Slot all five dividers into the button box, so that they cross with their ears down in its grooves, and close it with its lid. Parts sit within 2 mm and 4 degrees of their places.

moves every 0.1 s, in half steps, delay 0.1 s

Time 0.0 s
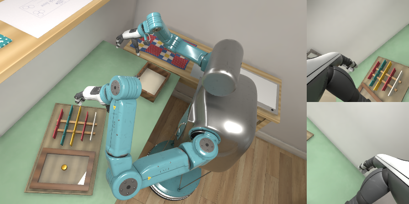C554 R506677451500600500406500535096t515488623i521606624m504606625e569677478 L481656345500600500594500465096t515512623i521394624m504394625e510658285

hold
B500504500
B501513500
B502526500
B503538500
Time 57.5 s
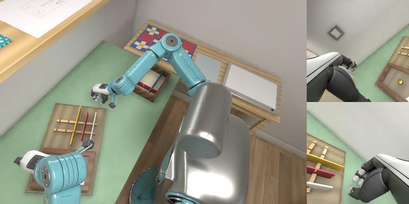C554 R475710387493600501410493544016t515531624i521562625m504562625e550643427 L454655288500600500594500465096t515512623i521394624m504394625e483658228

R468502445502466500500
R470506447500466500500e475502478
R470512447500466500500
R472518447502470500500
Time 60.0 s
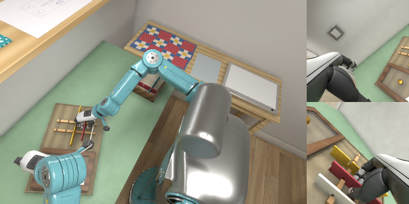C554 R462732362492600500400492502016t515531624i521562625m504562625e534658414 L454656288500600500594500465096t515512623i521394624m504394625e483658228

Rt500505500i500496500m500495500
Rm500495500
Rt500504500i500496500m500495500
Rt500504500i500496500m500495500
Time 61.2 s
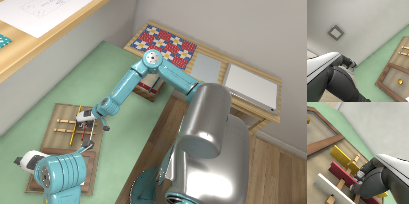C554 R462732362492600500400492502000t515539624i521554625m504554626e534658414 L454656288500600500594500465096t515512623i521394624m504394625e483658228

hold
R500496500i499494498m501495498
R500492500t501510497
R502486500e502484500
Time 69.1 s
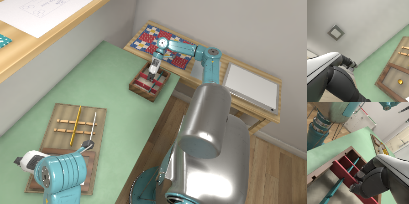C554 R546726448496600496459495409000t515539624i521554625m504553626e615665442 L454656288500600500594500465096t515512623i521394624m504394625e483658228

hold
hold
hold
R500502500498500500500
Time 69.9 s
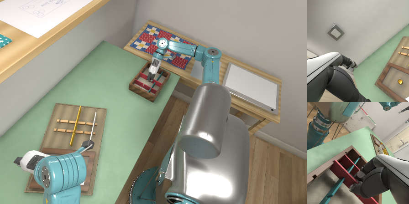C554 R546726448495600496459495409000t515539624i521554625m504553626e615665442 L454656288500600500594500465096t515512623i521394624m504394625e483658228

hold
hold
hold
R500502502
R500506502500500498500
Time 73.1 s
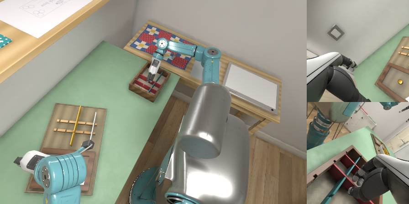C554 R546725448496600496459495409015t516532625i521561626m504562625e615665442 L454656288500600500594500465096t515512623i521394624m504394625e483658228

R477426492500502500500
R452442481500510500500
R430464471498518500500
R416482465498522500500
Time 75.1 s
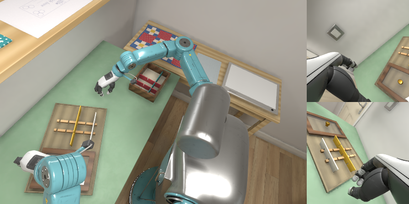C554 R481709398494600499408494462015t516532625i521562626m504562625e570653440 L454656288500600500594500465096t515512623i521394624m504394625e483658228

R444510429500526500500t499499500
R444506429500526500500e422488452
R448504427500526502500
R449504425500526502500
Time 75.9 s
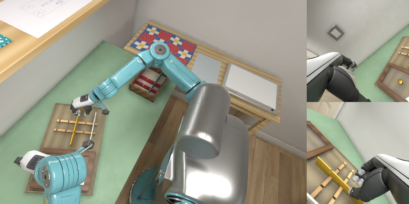C554 R458712367494600500400494497016t515531625i521562626m504562625e538651418 L454655288500600500594500465096t515512623i521394624m504394625e483658228

R474544460500504500500
R485540478
R495530491
R500516498
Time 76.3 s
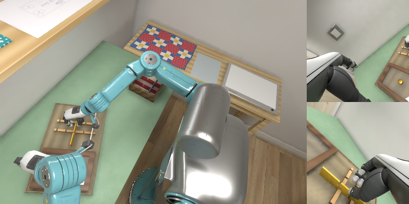C554 R452720358494600500400494502016t515531625i521562626m504562625e530657408 L454656288500600500594500465096t515512623i521394624m504394625e483658228

R500506500
hold
R500500500
hold
R498504500
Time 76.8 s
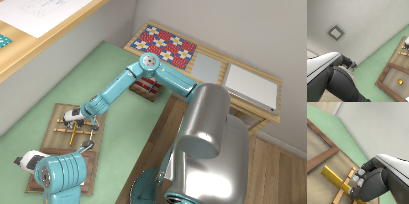C554 R451722357493600500400493502016t515531625i521562626m504562625e530658408 L454656288500600500594500465096t515512623i521394624m504394625e483658228

R494508497
R495514495e496502489
R498520498
R500522498
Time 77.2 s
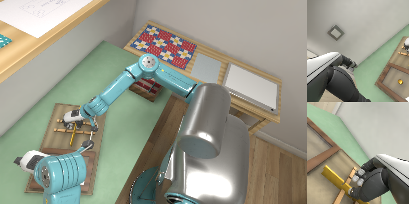C554 R451724357493600500400493502016t515531625i521562626m504562625e529659407 L454655288500600500594500465096t515512623i521394624m504394625e483658228

R500526500
R500524500
R500522500
R500514502
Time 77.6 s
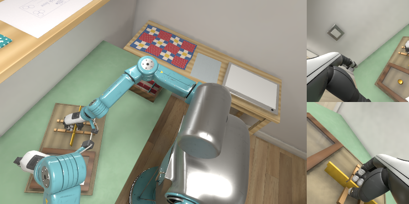C554 R451730357493600500400493502016t515531625i521562626m504562625e529662406 L454656288500600500594500465096t515512623i521394624m504394625e483658228

hold
hold
Rt500504500i500497500m500497500
Rt500507500i500494500m500495500
hold
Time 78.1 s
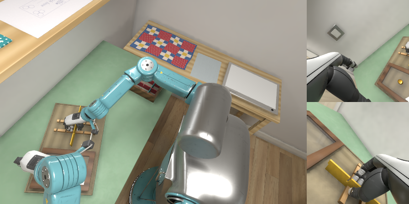C554 R451731357493600500400493502013t515533625i521561626m504560625e529663406 L454656288500600500594500465096t515512623i521394624m504394625e483658228

Rt500506500i500494500m500495500
Rt500506500i500494500m500495500
Ri500494500m500495500
Rt500504499i500497499m500499500
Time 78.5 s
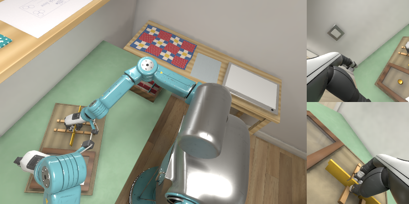C554 R451731357493600500400493502002t515538625i521555626m504555626e529663406 L454656288500600500594500465096t515512623i521394624m504394625e483658228

Rt501509497i500495498m500499499
Rt501513495i499493497m500498498
Rt501514495i499492497m500497498
hold
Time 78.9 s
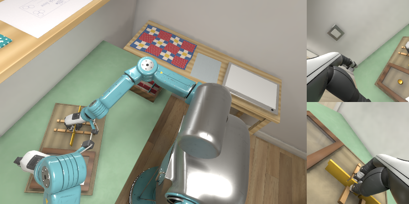C554 R451731357493600500400493502000t515540625i521554626m504555626e529663406 L454656288500600500594500465096t515512623i521394624m504394625e483658228

Rt501512496m500496498
R500498498i499491496
R500494498
R500488500
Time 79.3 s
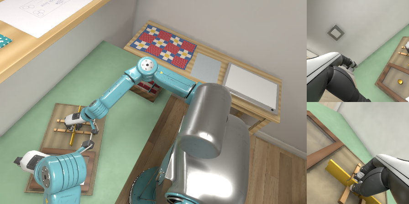C554 R451731357493600500400493502000t515540625i521554626m504555625e529663406 L454656288500600500594500465096t515512623i521394624m504394625e483658228

R500486502
R500490500
hold
R500498500
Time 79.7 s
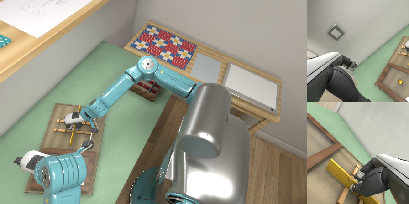C554 R451728357493600500400493502000t515540625i520554626m504555625e529661406 L454655288500600500594500465096t515512623i521394624m504394625e483658228

hold
hold
R500490500
R498480500
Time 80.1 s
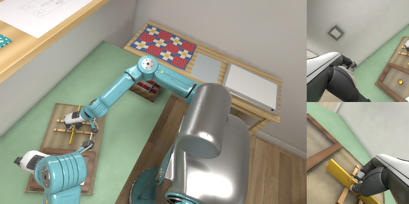C554 R451728357493600500400493502000t515540625i520554626m504555625e529661406 L454656288500600500594500465096t515512623i521394624m504394625e483658228

R498476498
R500476498
R500470498e500476498
R500462500
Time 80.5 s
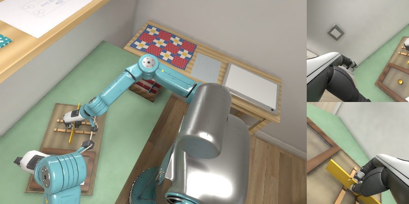C554 R450724357493600500400493502000t515540625i520554626m504555625e529659406 L454656288500600500594500465096t515512623i521394624m504394625e483658228

R500452500
R503446507500498498500
R513452522500490498500
R523464538500482500500
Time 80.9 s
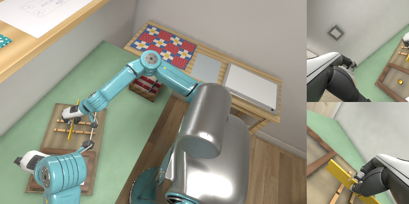C554 R451714357494600500400494501000t515540625i520554626m504555625e530653407 L454656288500600500594500465096t515512623i521394624m504394625e483658228

R525478548500474500500
R527488551500468500500e543494553
R527496551500464500500
R529498551500464500500
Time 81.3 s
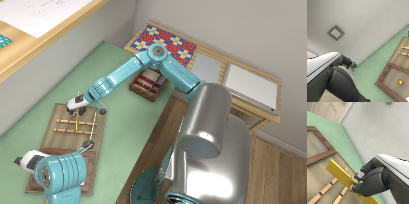C554 R456709366494600499402494484000t515540625i520554626m504555625e538651418 L454656288500600500594500465096t515512623i521394624m504394625e483658228

R531502551500464498500
R530502553500464500500
R531502551500464500500
R531502551500464500500
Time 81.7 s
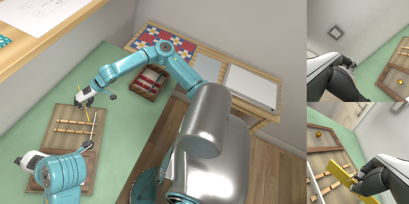C554 R462709377494600498409494459000t515540625i520554626m504555625e548654427 L454656288500600500594500465096t515512623i521394624m504394625e483658228

R531502551500464500500
R533502549500464500500
R533502549500464500500
R531504549502464500500
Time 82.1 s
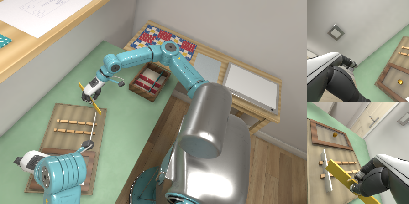C554 R469709388494600496423493437000t515540625i520554626m504555625e555659433 L454656288500600500594500465096t515512623i521394624m504394625e483658228

R531504549502464500500e517510511
R533502548500464500500
R533498549500464500500
R533500549500464500500
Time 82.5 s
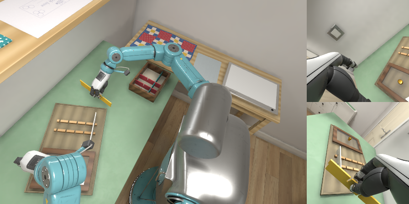C554 R476709398495600495442493419000t515540625i520554626m504555625e560662436 L454656288500600500594500465096t515512623i521394624m504394625e483658228

R533502548500464498500
R534502546500464500500
R534502546500464500500
R535502548502466500500
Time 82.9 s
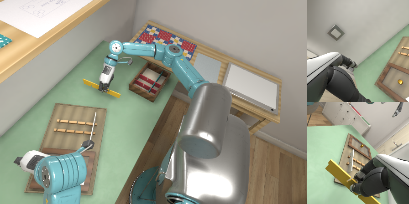C554 R483709408496600493465492406000t515540625i520554626m504555625e561665437 L454655288500600500594500465096t515512623i521394624m504394625e483658228

R536500546502466500500i500492497
R534498546500464498500e491492495
R534498546500464498500
R536500546502464500500
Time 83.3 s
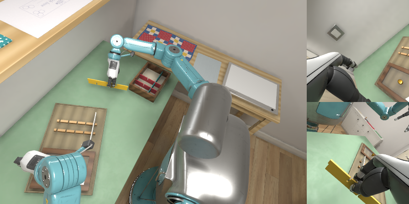C554 R491710418498600492491492401000t515540625i521554626m504555625e560665436 L454656288500600500594500465096t515512623i521394624m504394625e483658228

R538500544502464500500
R536500544502464498500
R534502544500466498500
R536504544500466500500
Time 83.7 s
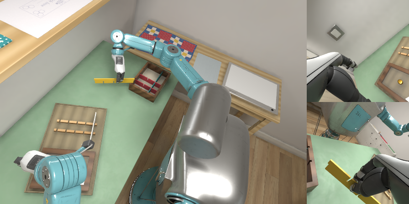C554 R499709427499600492517492402000t515540625i521554626m504555625e558664435 L454655288500600500594500465096t515512623i521394624m504394625e483658228

R540502542500464500500e495490495
R540500541502464498500e494474497
R541498539502464498500e496458497
R543500539500464500500e500454498
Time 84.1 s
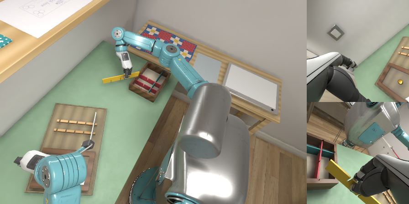C554 R507710436501600492541492409000t515540625i521554626m504555625e557662434 L454655288500600500594500465096t515512623i521394624m504394625e483658228

R543500539500464500500e503456496
R545502539500464500500e505464497
R545502535500464500500e512472502
R548500532500464500500
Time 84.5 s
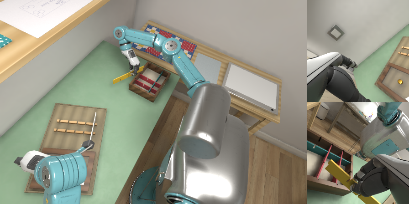C554 R517710445503600492564492423000t515540625i521554626m504555625e557653434 L454656288500600500594500465096t515512623i521394624m504394625e483658228

R552500528500466498500e531480511
R553502526500466498500
R551500524500466500500
R551498524500468500500
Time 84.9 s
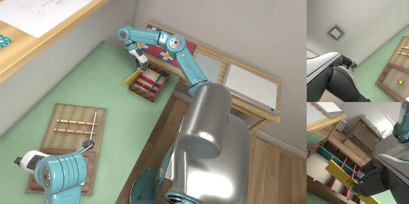C554 R527710451505600493581492442000t515540625i521554626m504555625e563649437 L454656288500600500594500465096t515512623i521394624m504394625e483658228

R553502522502478500500
R552508520
R544514519
R534518515
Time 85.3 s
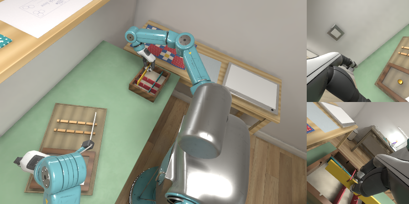C554 R538711456506600495589493456000t515540625i521554626m504555625e574648440 L454656288500600500594500465096t515512623i521394624m504394625e483658228

R521520509
R510518503e507518505
R502510500
R500504500
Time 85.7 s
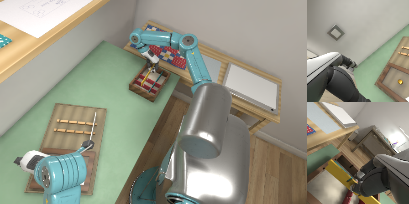C554 R543715458506600494589492456000t515540625i521554626m504555625e578651442 L454655288500600500594500465096t515512623i521394624m504394625e483658228

hold
R500500500
hold
R504502499500502500500
R507504497498508502500
R507508497497510504500
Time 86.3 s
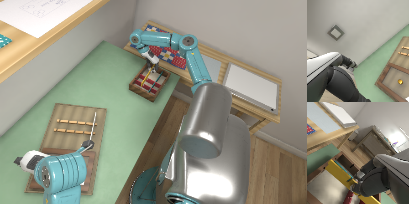C554 R544715458506600494589492455000t515540625i521554626m504555625e579651442 L454656288500600500594500465096t515512623i521394624m504394625e483658228

R506510499
R502512500
R500512500
R500512500
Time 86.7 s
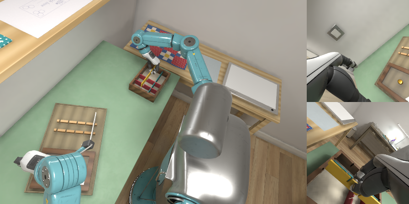C554 R545717457504600493587493451000t515540625i521554626m504555625e580653443 L454656288500600500594500465096t515512623i521394624m504394625e483658228

R502512500
R502508500
R500504500
hold
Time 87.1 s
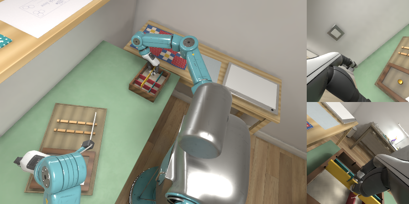C554 R545720457504600493587493452000t515540625i521554626m504555625e580653443 L454656288500600500594500465096t515512623i521394624m504394625e483658228

hold
hold
R498500500502502500500
R498502502
R498504502
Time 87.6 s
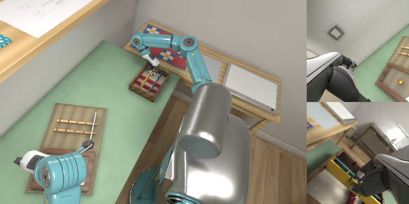C554 R545720457504600494587493451000t515540625i521554626m504555625e580654443 L454656288500600500594500465096t515512623i521394624m504394625e483658228

R498508500
R498510500
R500510500
R500508500
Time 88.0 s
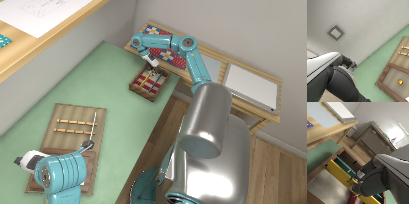C554 R544721457504600494587494451000t515540625i521554626m504555625e579654443 L454656288500600500594500465096t515512623i521394624m504394625e483658228

R500508500
R500508500
hold
hold
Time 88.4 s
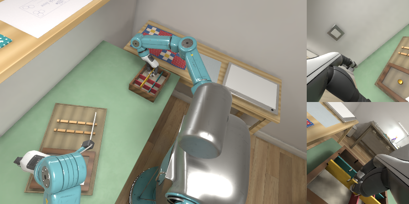C554 R545723457504600494587494451000t515540625i521554626m504555625e579655443 L454656288500600500594500465096t515512623i521394624m504394625e483658228

hold
R500502498
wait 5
R500500500500498500500
R500502500
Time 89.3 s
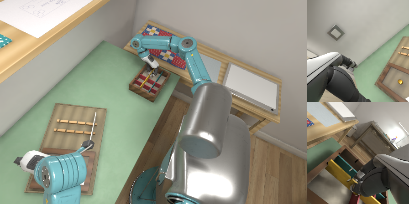C554 R545724457504600494587494451000t515540625i521554626m504555625e579655443 L454656288500600500594500465096t515512623i521394624m504394625e483658228

Rt502512496m501495498
R500504500
R502504500
R502504500
